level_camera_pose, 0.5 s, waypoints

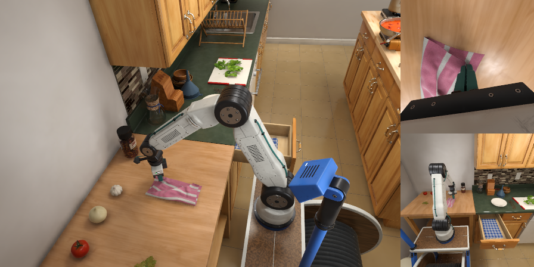R -272 986 809, -1 100 1, -21 -2 98, 2. Camera 1924, -5 66 75, 100 8 0
R432746452499600501479498598002

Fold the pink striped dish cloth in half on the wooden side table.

R431743453500600500472500596000
